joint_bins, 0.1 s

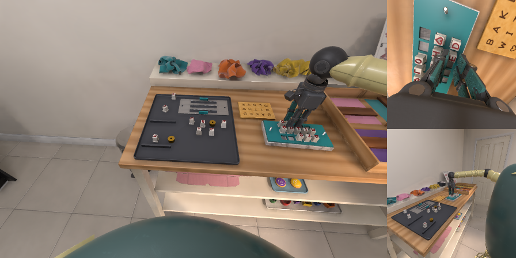R joints 106 44 79 108 100 86 -43, 709 -151 894, 0 0 -100, 96 26 0, 21. Torso joints 504. Camera 124 29 1353, 63 26 -73, 37 -93 0

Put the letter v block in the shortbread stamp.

128 128 131 128 129 130 128 48 128
